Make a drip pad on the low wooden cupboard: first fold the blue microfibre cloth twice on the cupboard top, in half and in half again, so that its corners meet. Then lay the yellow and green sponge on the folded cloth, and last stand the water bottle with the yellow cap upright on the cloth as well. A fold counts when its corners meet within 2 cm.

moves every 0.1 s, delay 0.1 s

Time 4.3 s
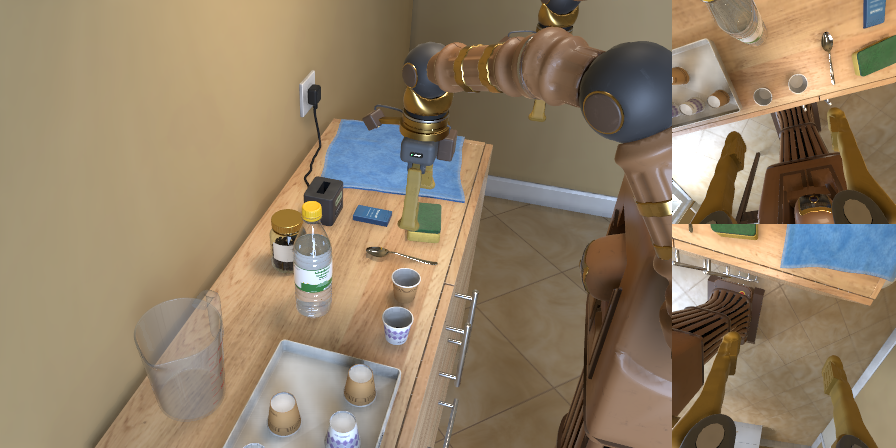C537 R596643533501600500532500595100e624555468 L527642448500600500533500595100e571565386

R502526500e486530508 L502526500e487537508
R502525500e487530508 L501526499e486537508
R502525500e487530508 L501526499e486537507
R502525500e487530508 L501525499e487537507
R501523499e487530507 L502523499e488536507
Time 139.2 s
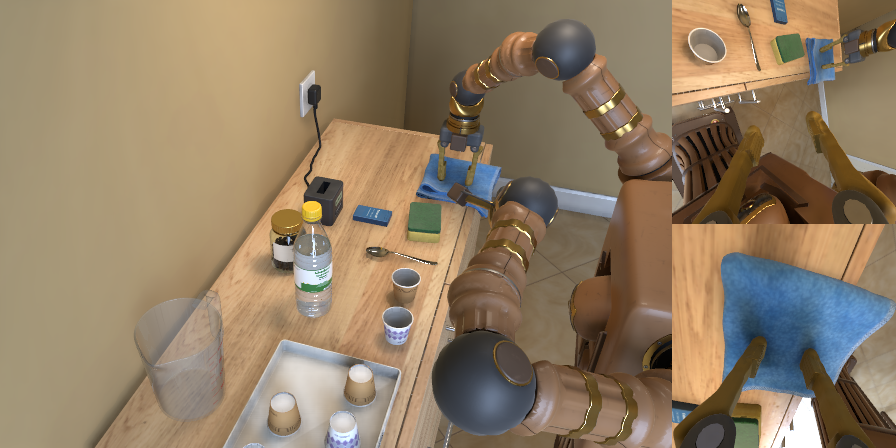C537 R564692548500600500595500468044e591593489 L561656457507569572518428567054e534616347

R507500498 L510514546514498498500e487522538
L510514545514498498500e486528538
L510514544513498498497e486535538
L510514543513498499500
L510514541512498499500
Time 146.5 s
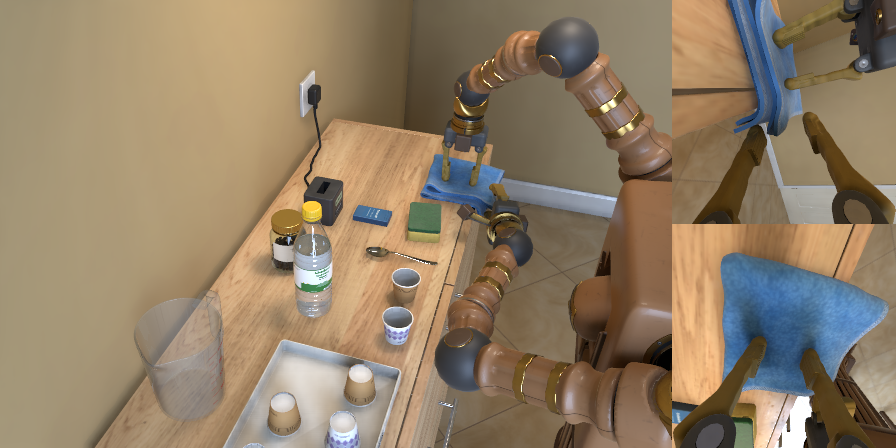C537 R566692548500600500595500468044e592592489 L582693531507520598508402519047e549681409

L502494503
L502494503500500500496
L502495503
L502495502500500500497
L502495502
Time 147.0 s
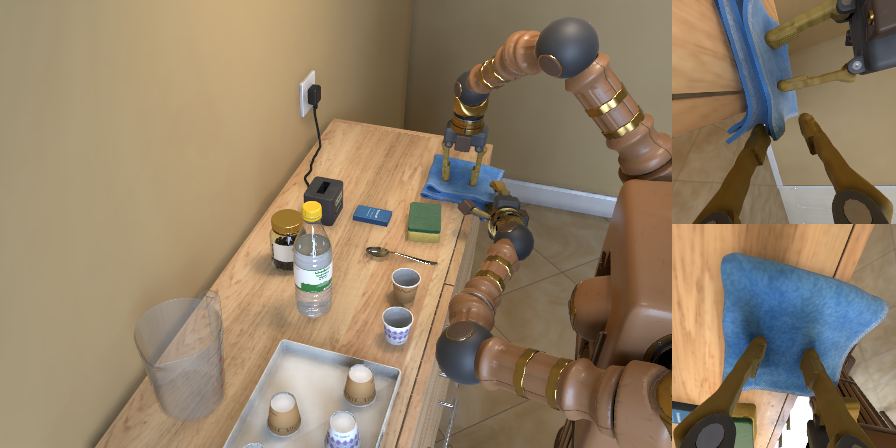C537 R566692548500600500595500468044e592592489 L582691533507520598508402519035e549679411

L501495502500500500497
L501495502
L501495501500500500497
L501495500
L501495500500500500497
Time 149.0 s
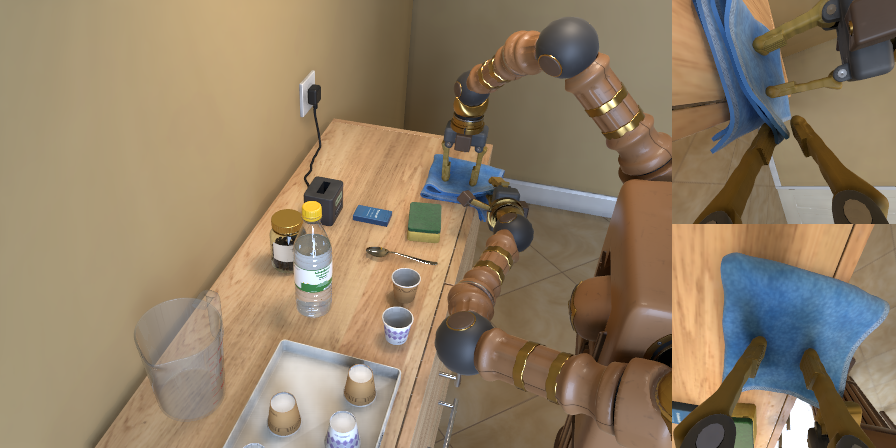C537 R566692548500600500595500468044e592592489 L581688534507520598508402519012e549675412

L501503500500500500495
L501504500
L501504499
R502497499 L501504499
R502494500
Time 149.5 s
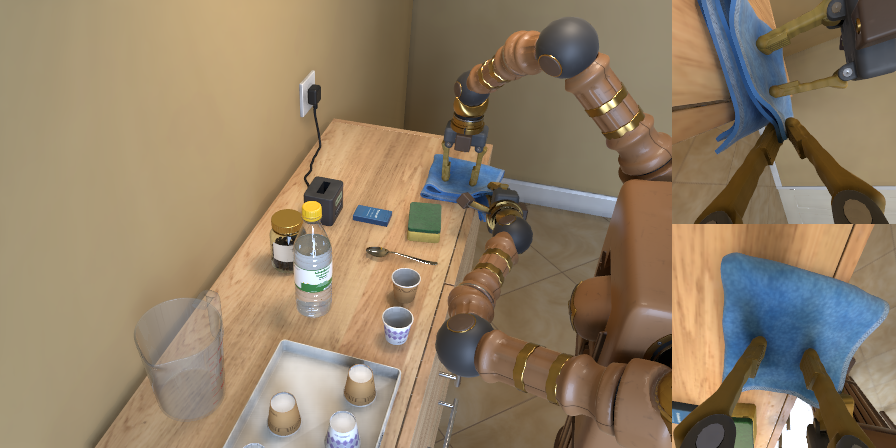C537 R566692548500600500595500468044e592592489 L581689534507520598508402519005e549676412

R502490500
R502487500 L501498499
R502487499 L501497499
R502488499 L500495499
R501492499 L500495499e497497499
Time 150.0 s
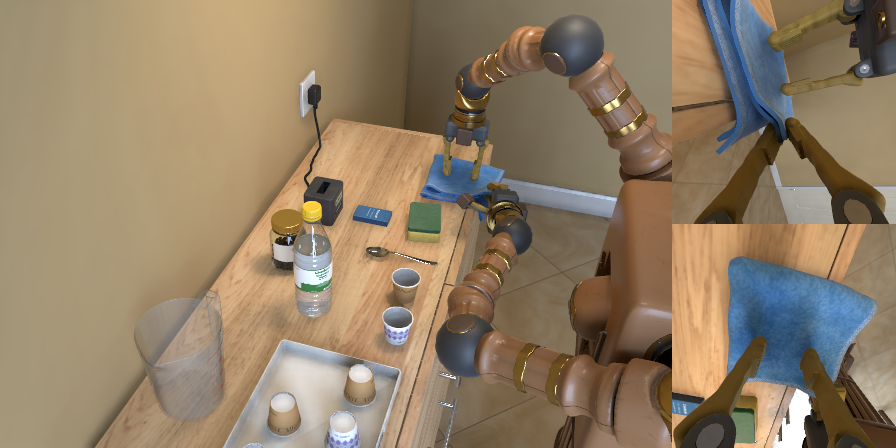C537 R566687548500600500595500468044e593590487 L581689534507520598508402519005e549676412

L500495498e497497498
L500496498e497497498
L501496497e496497497
L501498496e496498497
L500498495e496498496
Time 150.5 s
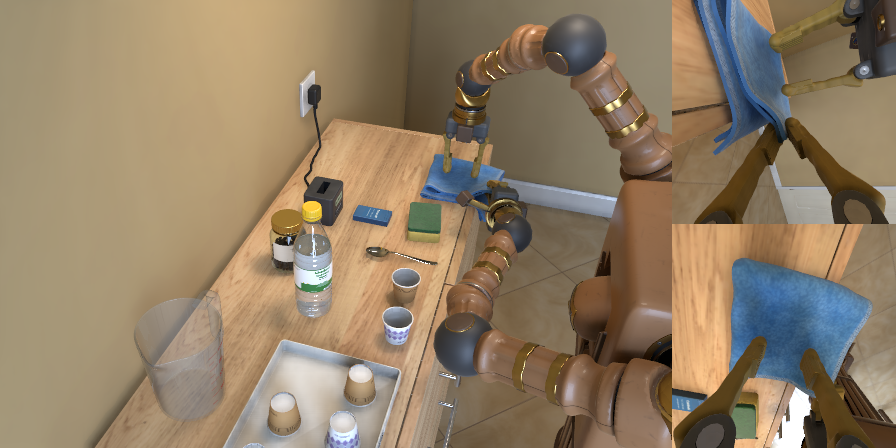C537 R566686548500600500595500468044e593590487 L581687533507520598508402519005e548675411

L500498495e495498495
L499498495e495499495
L500499495e495499495
L500498495e496499495
L501499496e496499496
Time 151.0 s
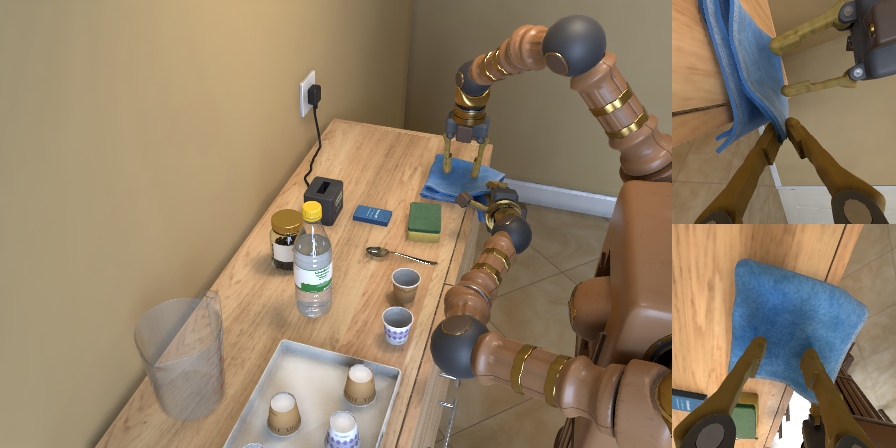C537 R566686548500600500595500468044e593590487 L580686531507520598508402519005e546675410

L501499497e497499496
L501500498e497499497
Le498499498
hold
hold
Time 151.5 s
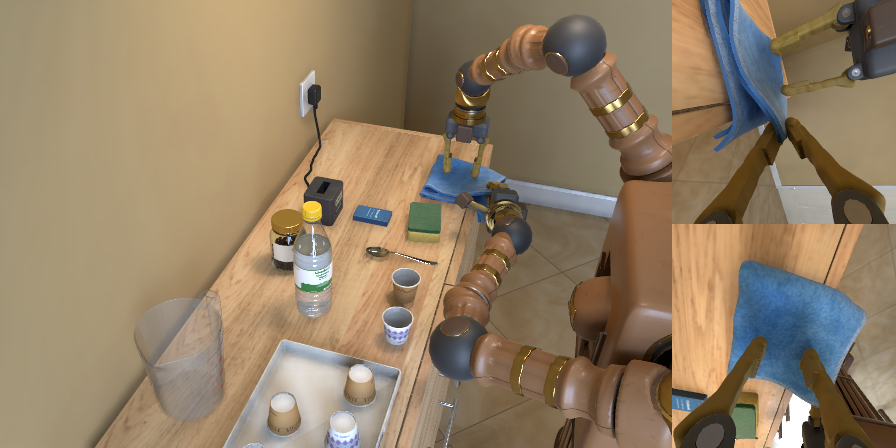C537 R566686548500600500595500468044e593590487 L580687531507520598508402519005e546675409

hold
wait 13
R502498500500500500503
R502496499500500500503
R501492499501500500491
R500489497
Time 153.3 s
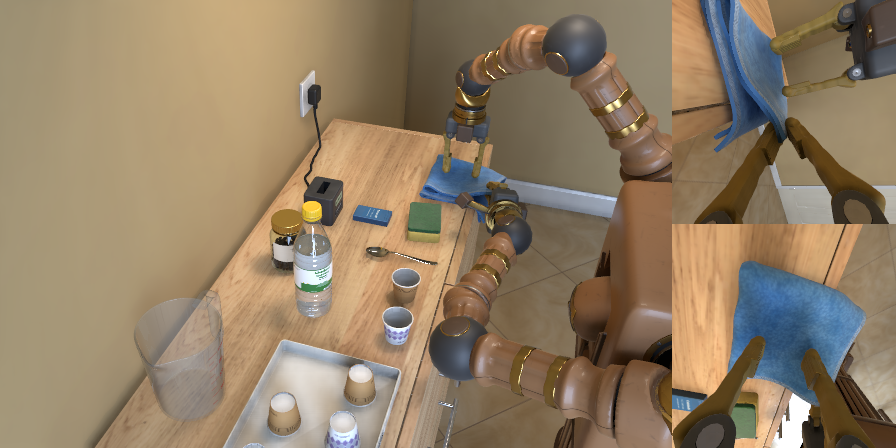C537 R566686548500600500595500468047e594590486 L580687531507520598508402519005e546675409

R500487496500500500493
R500486495
R501486495500500500496
R500488494
R500491493500500500496
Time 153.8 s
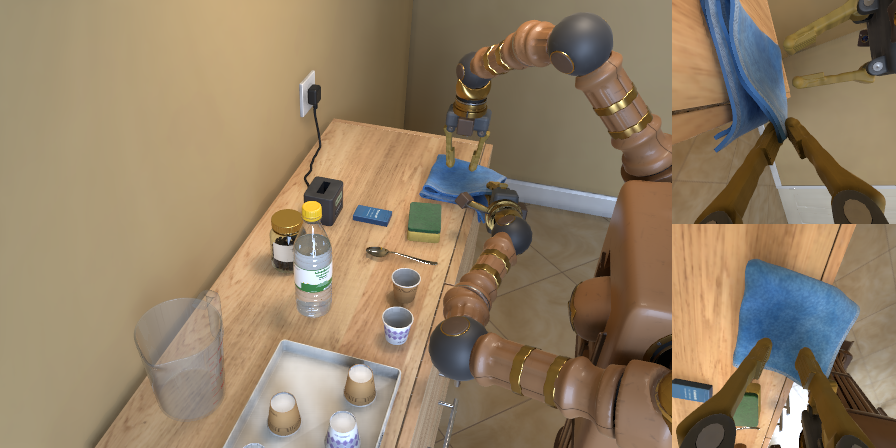C537 R565680546500600500595500468031e595588483 L580687531507520598508402519005e546675409

R499495490
R498498487500500500495
R496499482
R495500479500500500495
R494501476
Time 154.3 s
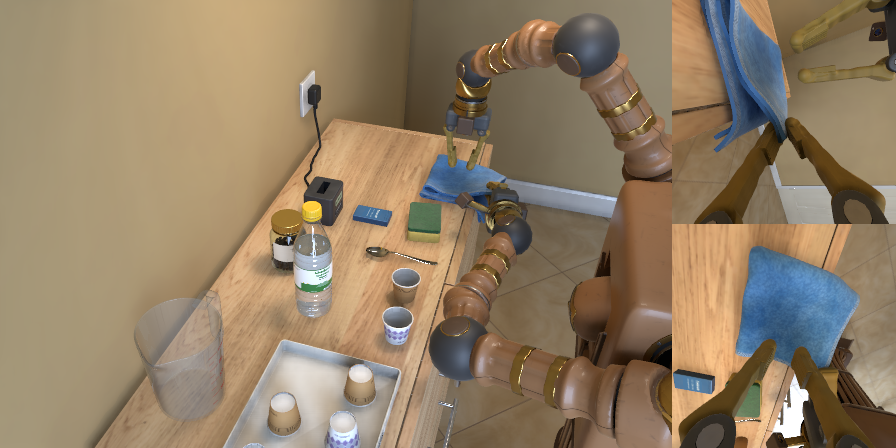C537 R564679541501600501595500468019e595587478 L580687531507520598508402519005e546675409

R494502474500500500497
R494502474e492505491
R495502476e495503495
R497502480e496502501
R498503484e495504504 L501500499
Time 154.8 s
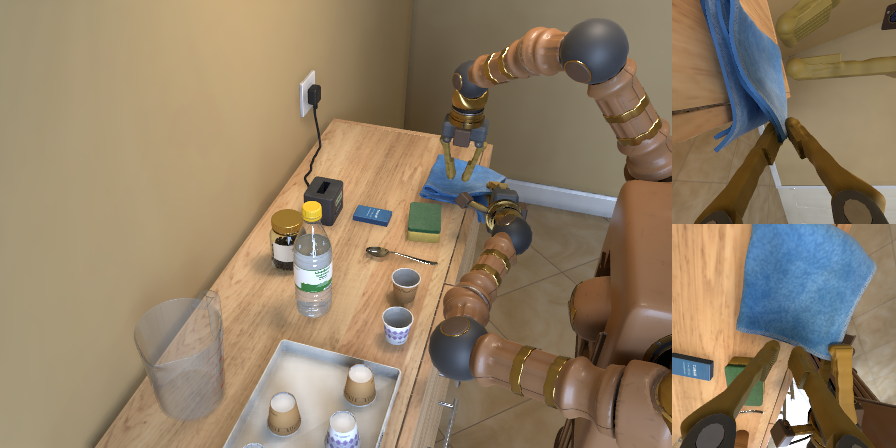C537 R561680531501600501595500468014e597586471 L580686531507520598508402519005e546675409

R499505489e493505507
R499507493500500500503e491506511
R499511495e488509512
R500515496500500501496e485511512
R501518496
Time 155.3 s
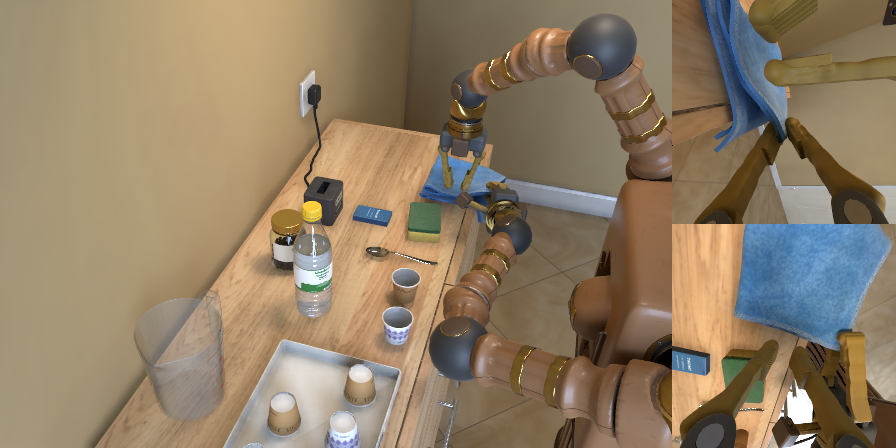C537 R560683527501600501595499468016e597585472 L580687531507520598508402519005e546675409

R501520497
R501519498
R501518498
R501515498
R501511498500500500500
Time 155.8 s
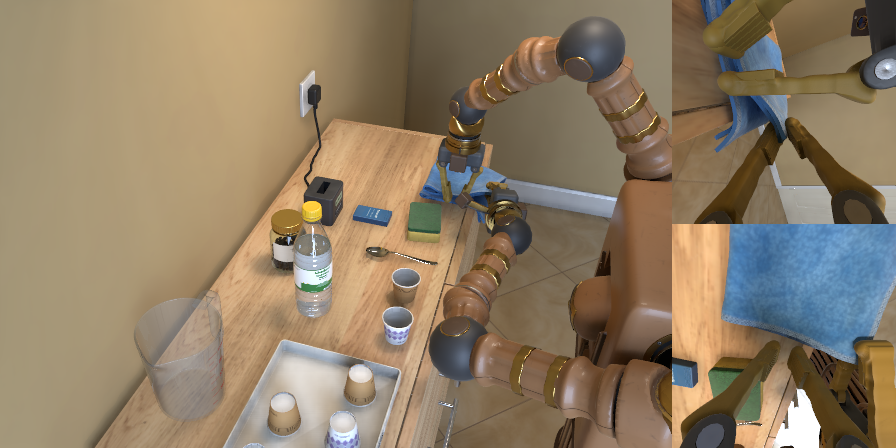C537 R559693526500600501595500468012e594588475 L580687531507520598508402519005e546675409

R501507499
hold
hold
hold
hold
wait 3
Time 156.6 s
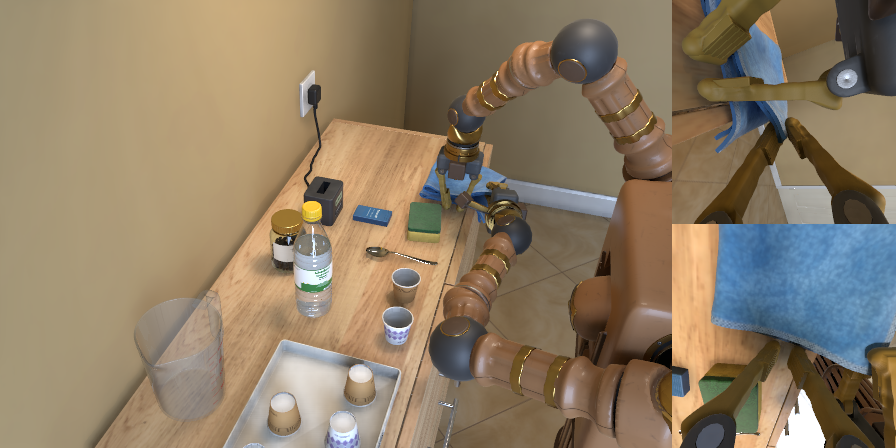C537 R559695526500600501595500468012e593588476 L580687531507520598508402519005e546675409

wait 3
L501500499
L501500498
L500500496
L500500495
L500500494
L500500495
L500500495
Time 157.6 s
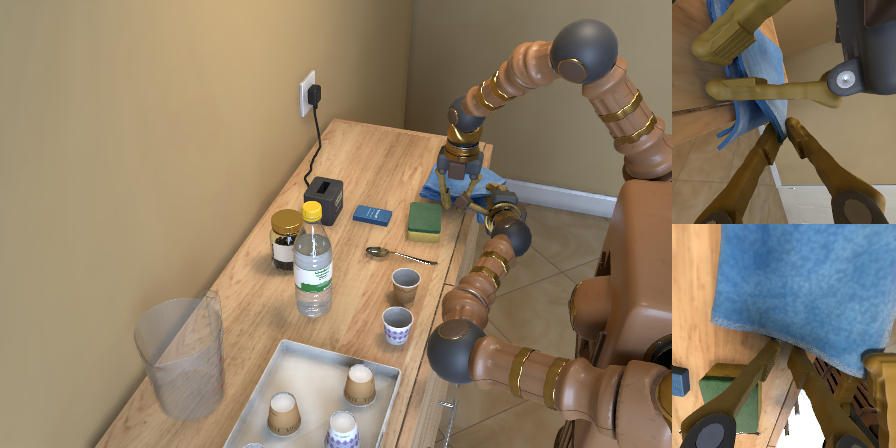C537 R559695526500600501595500468012e593588476 L579687529507520598508402519005e545675408

L500500495
L500500494
L500501495
L500501496
L501501497
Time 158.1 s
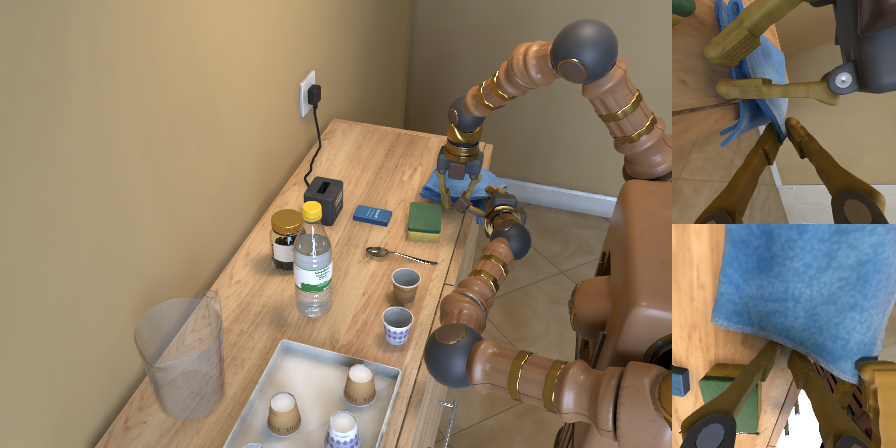C537 R559695526500600501595500468012e593588476 L578687527507520598508402519005e544676406

L501500498
hold
hold
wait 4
R501499498500503500500
R501499497500505500500
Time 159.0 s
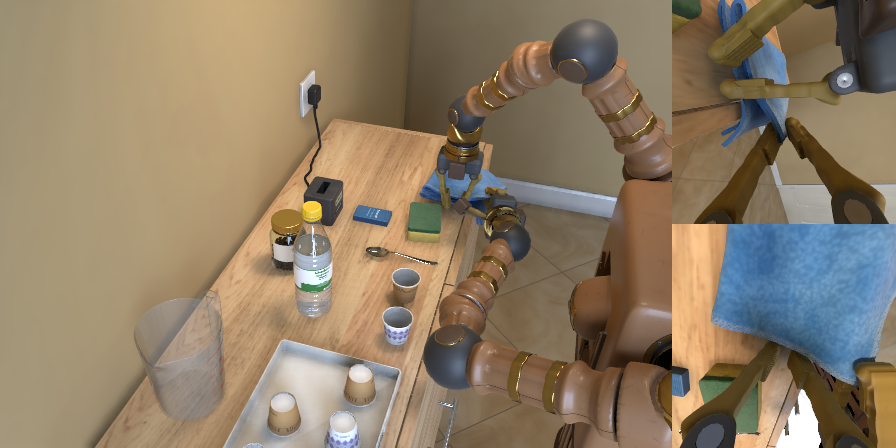C537 R559695525500600501595500468012e593588476 L578687527507520598508402519005e544676406

R501499496500508500500
R501499496500509500500
R500499497500509500500
R500499497500507500508e490509504
Re491508507
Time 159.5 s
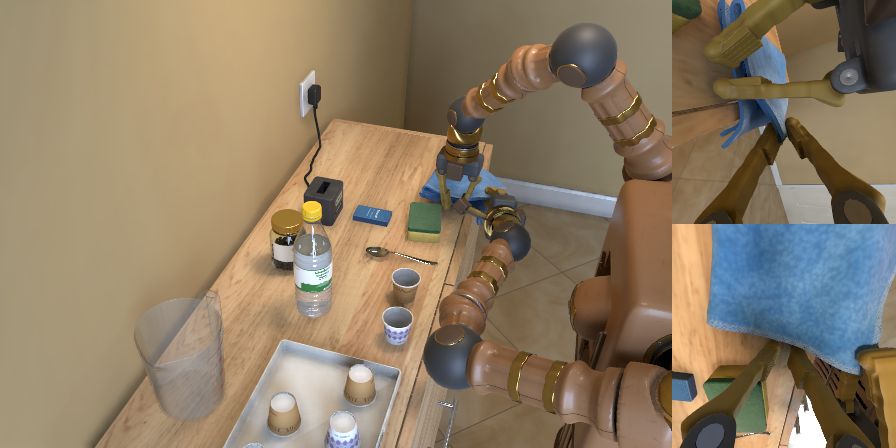C537 R559694524501600501590499456020e593589474 L578687527507520598508402519005e544676406

hold
hold
R502500499500500501518
hold
hold
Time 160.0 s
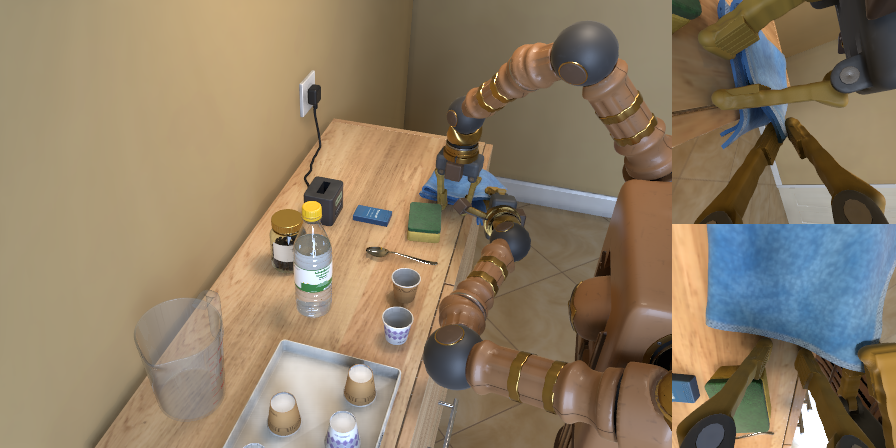C537 R559695524500600500590500455038e593588475 L578687527507520598508402519005e544676406

R501499500500500500500
R501499500500500500518
hold
hold
hold
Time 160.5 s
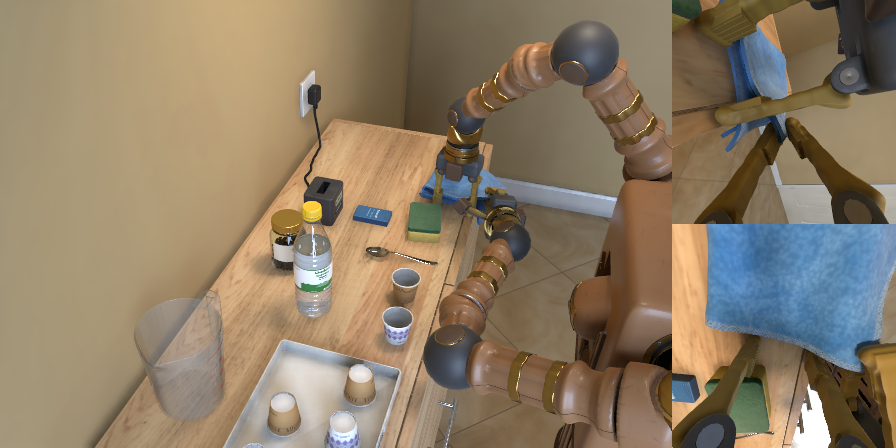C537 R559695524500600500590500456056e593588475 L578687527507520598508402519005e544676406

R501499500500500500508
hold
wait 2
R502500500
L501499498
hold
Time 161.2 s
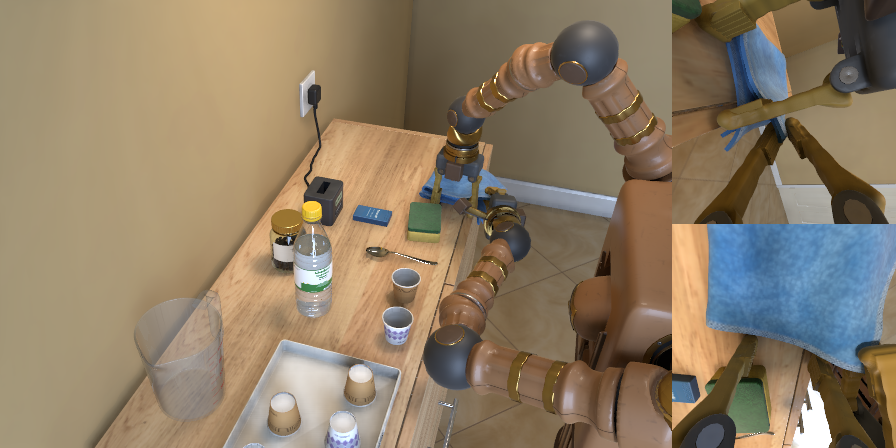C537 R559695524500600500590500456064e593588475 L578687527507520598508402519005e543676406

L501499497
L501500496
L500500495
L500500495
L500500495
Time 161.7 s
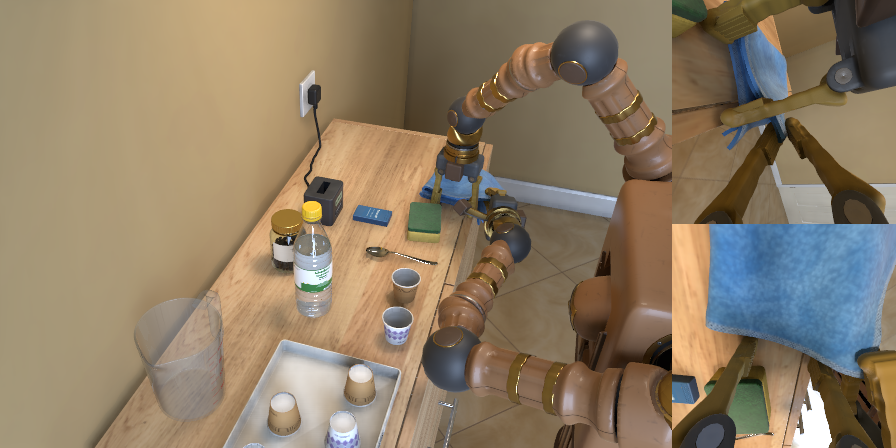C537 R559695524500600500590500456064e593588475 L578687525507520598508402519005e543676404

L500499495
L500499495
L501500496
hold
hold
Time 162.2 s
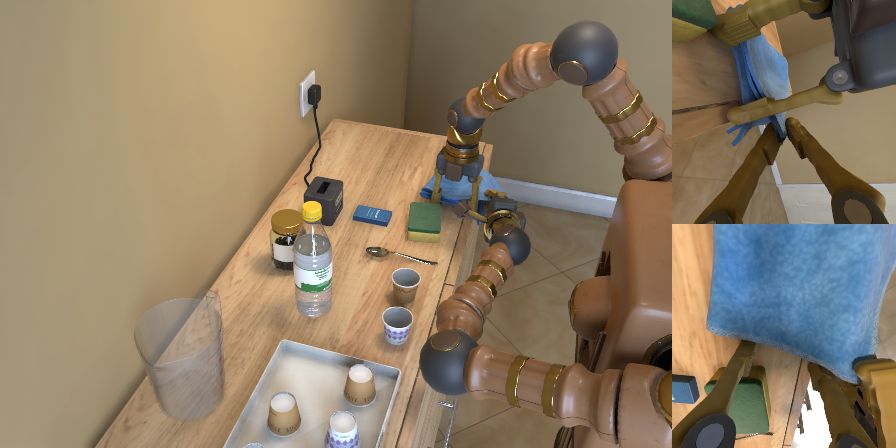C537 R559695524500600500590500456064e593588475 L578687524507520598508402519005e542676403

hold
hold
hold
R501499500
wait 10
R501496499
R501494498
R501490497
R501488497
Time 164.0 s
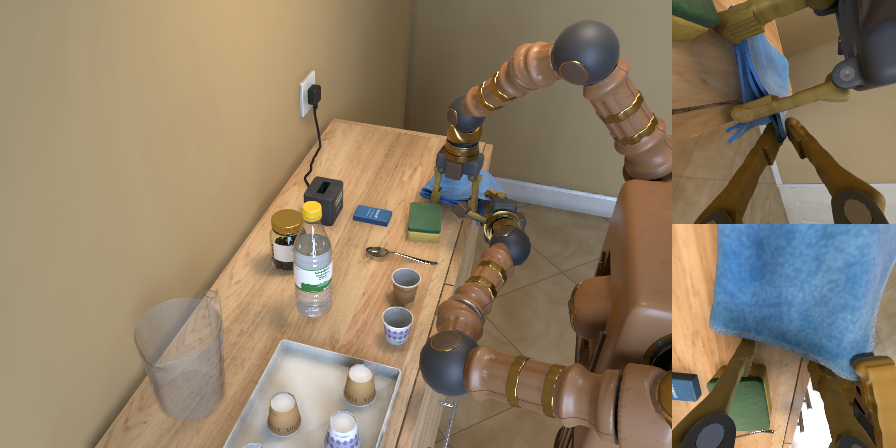C537 R559693524500600500590500455064e594588474 L578687524507520598508402519005e542676403

R500486498
R500485499500500500497
R500482501e497503504
R501481503500500500495
R503481507
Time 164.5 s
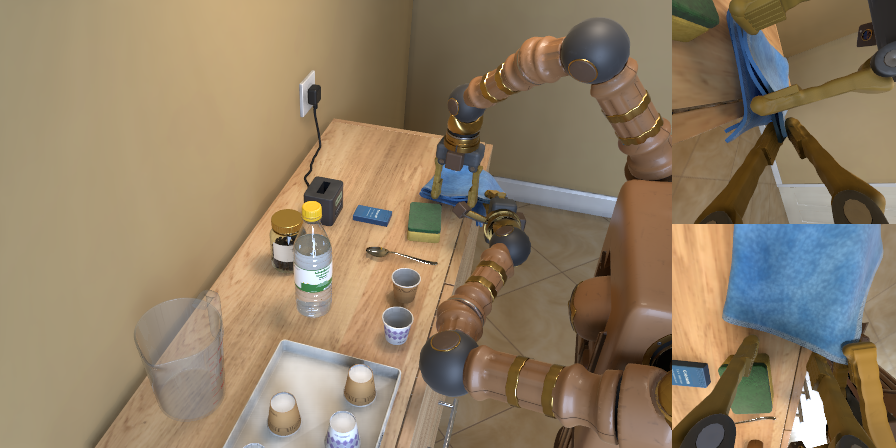C537 R558687524500600500590500456058e597586472 L578687524507520598508402519005e542676403

R504483510500500500496
R505488514500501500500
R506494517500501500496
R508498522500502500500
R510500526500503500496
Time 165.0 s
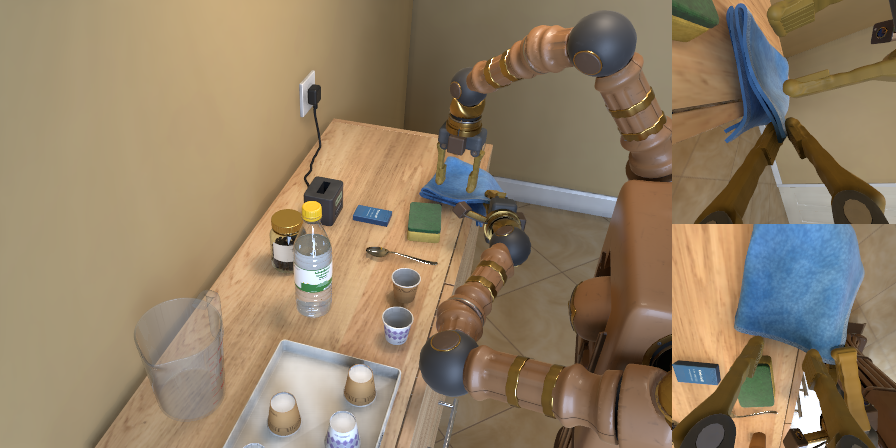C537 R560682530500600500589500454050e598585476 L578687524507520598508402519005e542676403

R511501527500504500500
R510502527500504500500
R509502523501504500500
R508503519 L501501500
R506505513 L501502499
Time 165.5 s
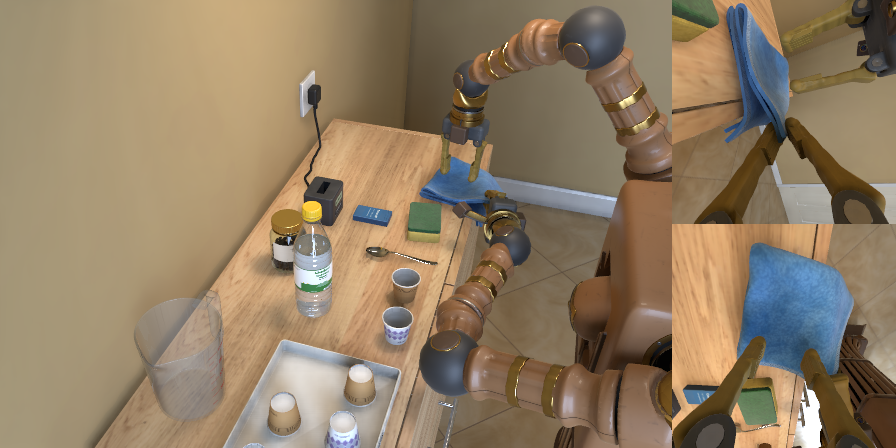C537 R563683541501600500586500450046e598586484 L577687524507520598508402519005e542676403

R505507509500501500503 L501503499
R504510506500500500503
R503513505500500500495 L501502499
R502514504
R502513503 L501501499
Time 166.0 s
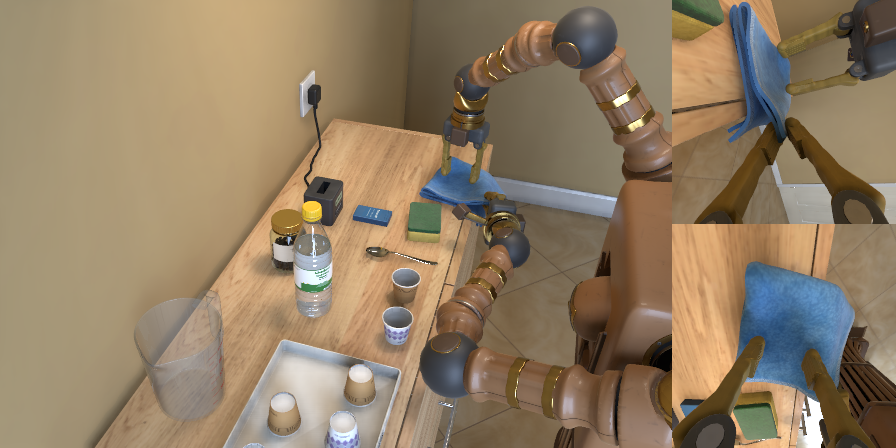C537 R564689545501600500586499449044e597588488 L577688524507520598508402519005e542677403

R503511502
R503509501
R502506500
hold
hold
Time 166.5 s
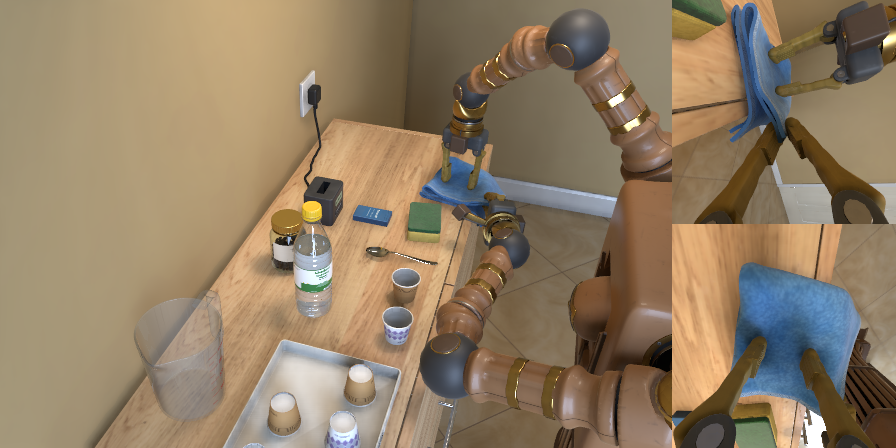C537 R565692545501600500586499449044e596589490 L577688524507520598508402519005e542677403

hold
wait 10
L501500499499500500503
hold
L501500500500500500509
hold
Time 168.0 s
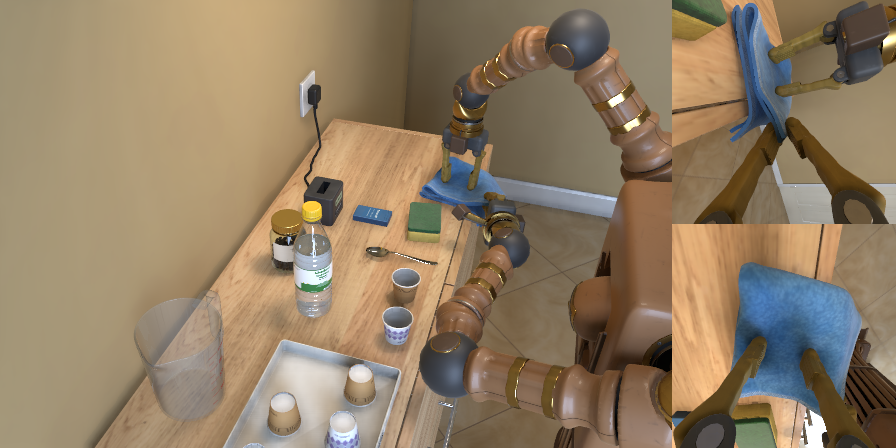C537 R565692545501600500586499449044e596589490 L577689524507520598507402519015e542677403

L501499499500500500505
hold
L501498497
L501499496
L501499494e497503493
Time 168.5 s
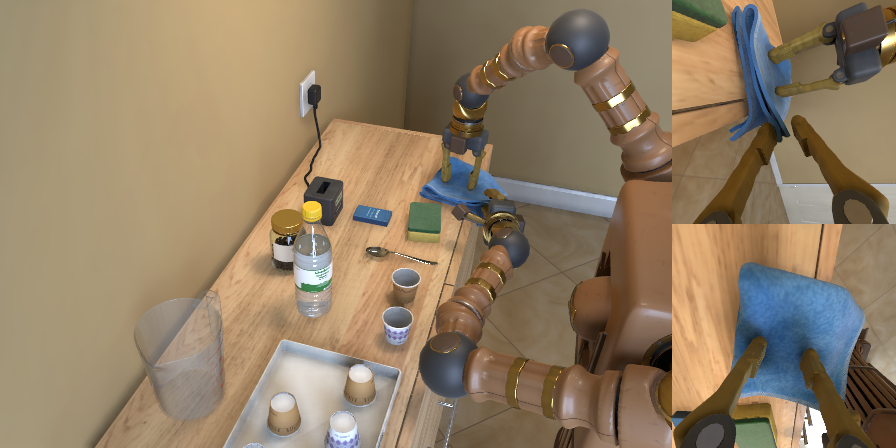C537 R565692545501600500586499449044e596589490 L577688523507520598507402520020e541676402

L501498491
L501498488500501500503
L501498486
L501498484
L501498483
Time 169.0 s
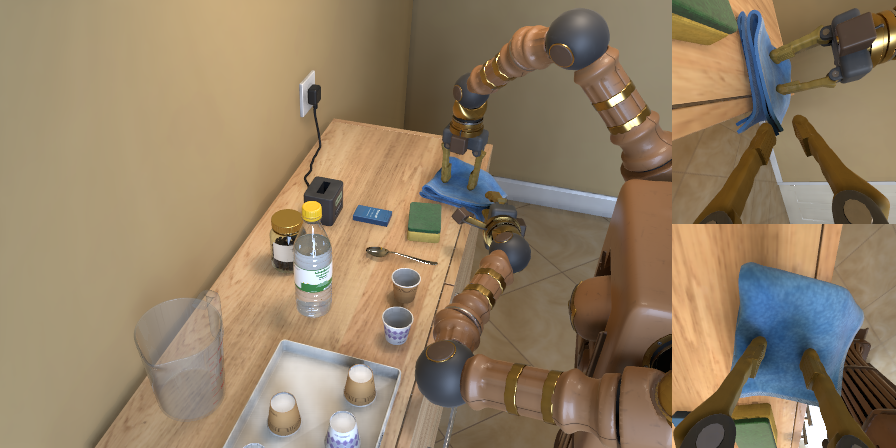C537 R565692545501600500586499449044e596589490 L577687517508520598507402519023e539677398

L500497483
L500497484
L500497485
L500498487
L500499490
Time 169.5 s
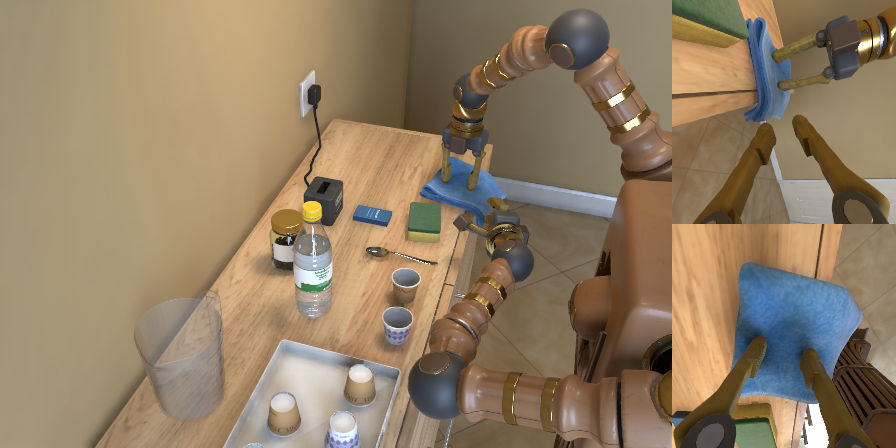C537 R565692545501600500586499449044e596589490 L576686511508520598508402519023e536677393

L501499494
hold
hold
hold
L501497496499500500505
R500499499 L500494491498500501503
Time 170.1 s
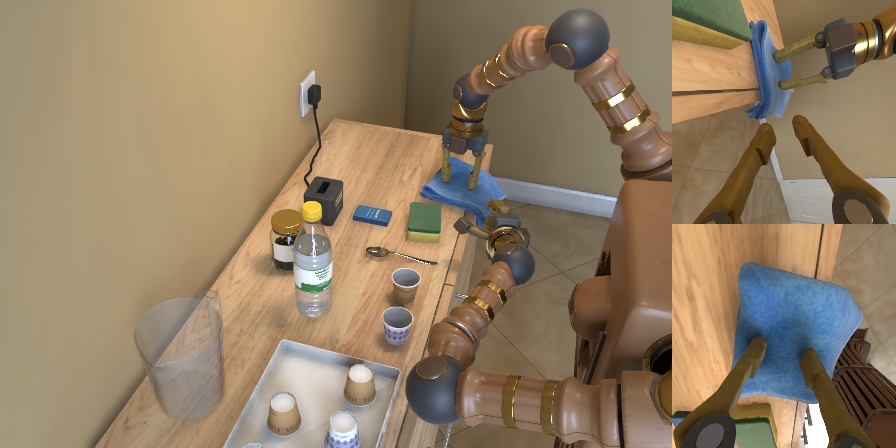C537 R565692545501600500586499449044e596589490 L576686509508521598507402520028e536677392

L499491486496500501500
R499500500 L498489483495500501500
R498500501 L497487480493501501500
R496500502 L496485477492501501500e486463483
R494500503500499501500 L495484474491501502500
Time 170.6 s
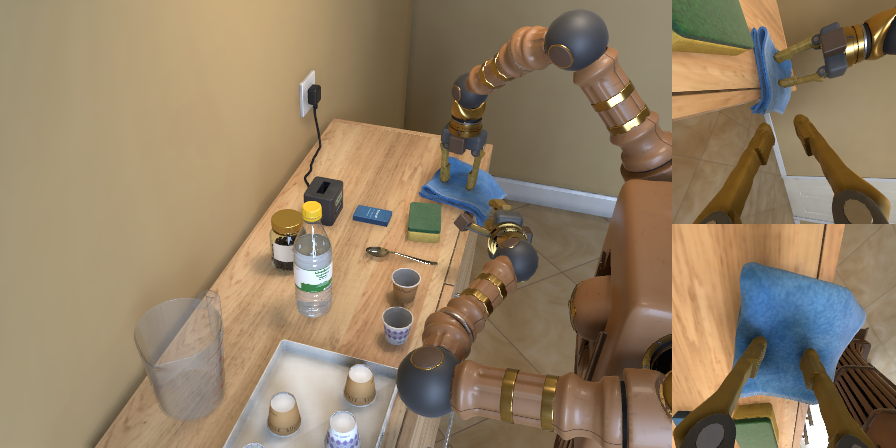C537 R564692545501600500586499449044e595590491 L574681502508528596509404527026e531665387

R493500504500498501500 L495484472491501502504
R492499505500497500500 L495484471491501502500
R491499505500497500500 L495484469491501502504
R490499506500497500500 L495484467490502502500
R489499507500497500500 L495484465489502502500
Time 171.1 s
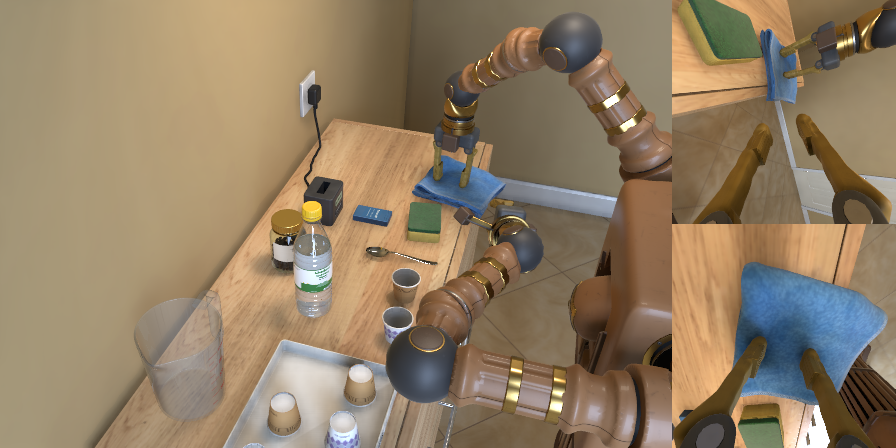C537 R559692548501600500588499453044e593592492 L571674488509542590513410541032e527646378

R489500507500496500500 L494483463488502502500e503445465
R488500507501496501500 L493482460487502502503
R488499507501496501500 L492482456486502502500
R489499506500496501500 L492481453485502502500e519441455
R489499506500497500500 L491482450485501502500e521451453
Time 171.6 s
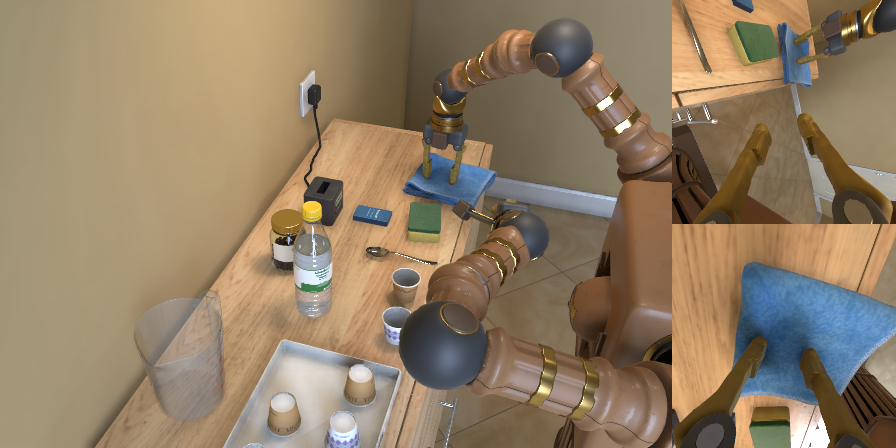C537 R554692551501600500591500458044e591595495 L567667472509557582516418555035e531621362

R489499506500497500500 L491482448485502503503e519467452
R490500507501497500500 L490483447484502503500e514483453
R491500507500497501500 L491484446484503503500
R491500507500497501500 L491485445483503502500
R491500507500497501500 L491485445483503502500
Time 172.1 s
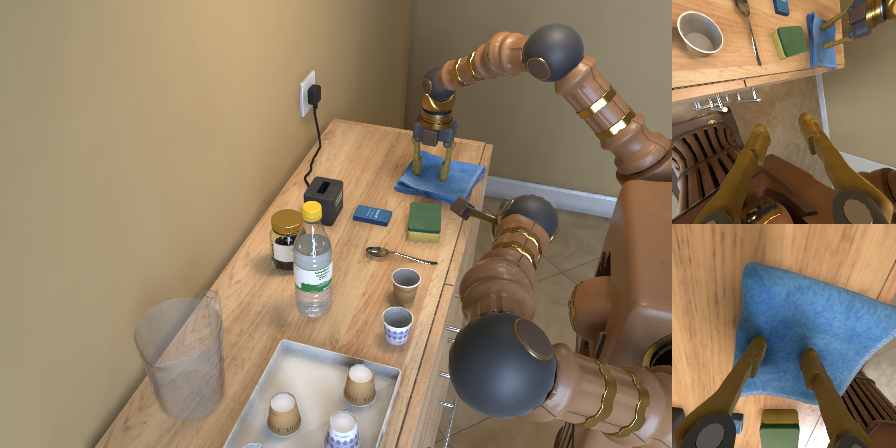C537 R549692554500600500592500462044e589598498 L562660449508574567521433572038e539610341

R491500506501497500500 L491486445484502502500
R491500507501497500500 L490486446484502503505
R491500507500497500500 L491488448485502502500
R491501506500497500500 L490489450486502502500
R491500506500497501500 L490492450486502502497
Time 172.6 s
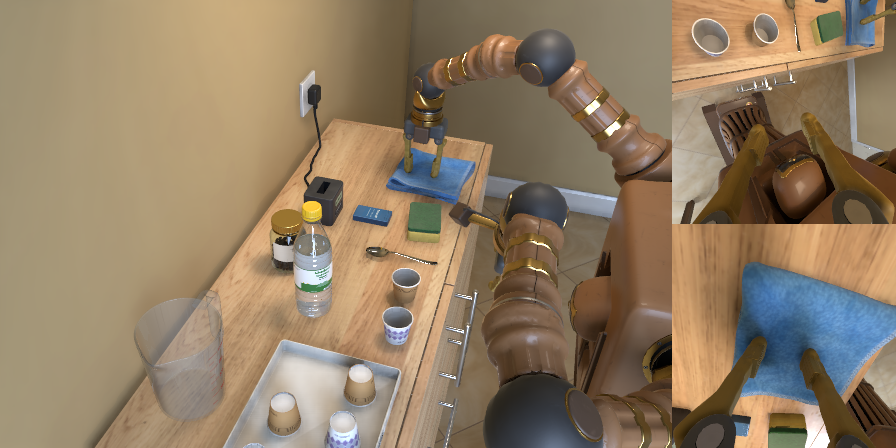C537 R544692557501600500594499466044e587601501 L557654424507588547525453585043e544612325

R492500505500497501500 L490493449486502502500
R493500505 L490494448486502502500
R494500504500498500500 L490494447485502502500
R496500503 L489495446485502503500
R497499502501498500500 L489496446485502503500
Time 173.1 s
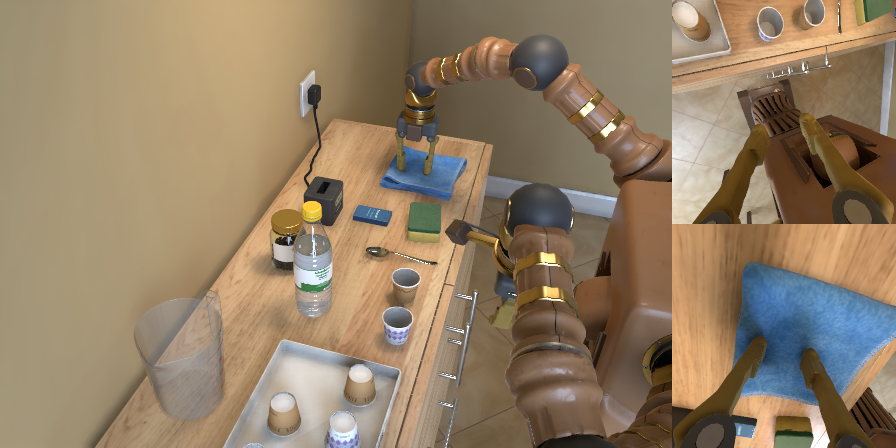C537 R541692559501600500595499469044e586604503 L553652404505595530529470591040e550615313

L490497446486502502500
L491497448486501502500
L491498451486501502500
L491498455487501502500
L493498460489501502500
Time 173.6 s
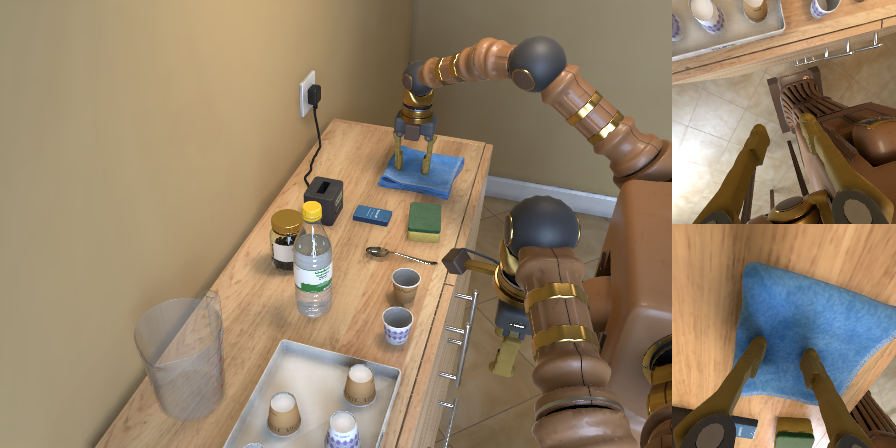C537 R540692560501600501595499470044e586604503 L548651383502599512531488594040e555620304

L494498465490501502500
L496498472492501502500
L497498479493501501500
L499498487
hold
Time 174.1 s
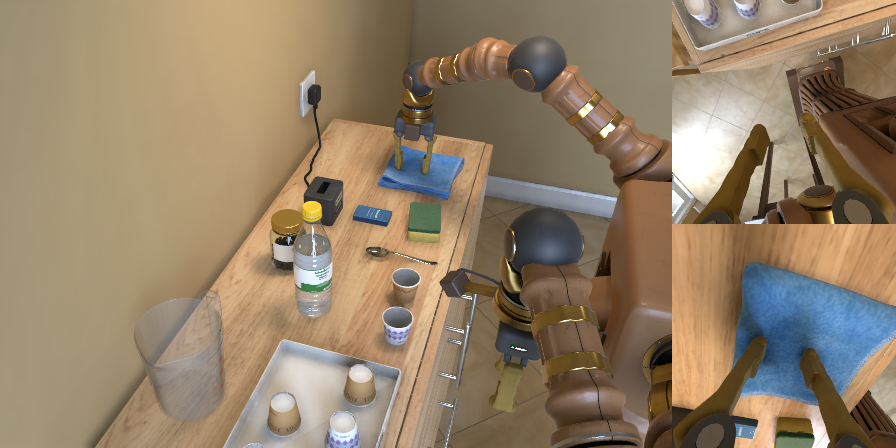C537 R540692559501600501595500470044e586604503 L546651371500600501533499594040e558623300

L501499498
hold
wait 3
R501501499
L502498501
hold
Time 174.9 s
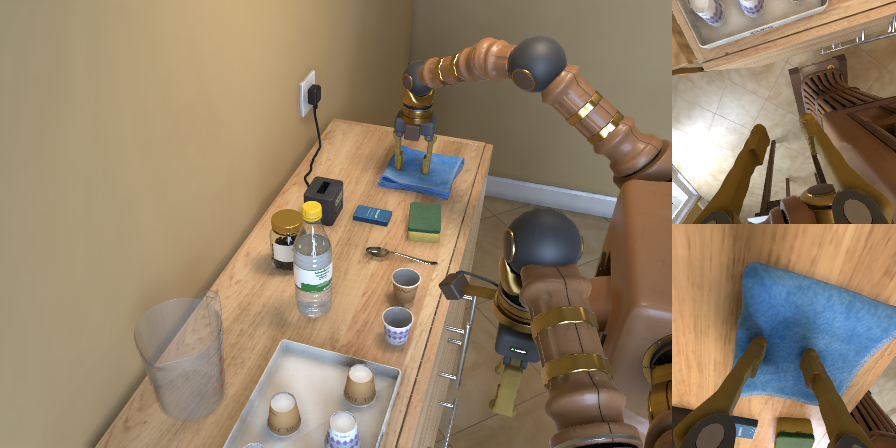C537 R540692559501600501595500470044e586604503 L546651371500600500533500594040e558623300

hold
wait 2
R502496499
R502492500
R502488499
R502485498500500500503
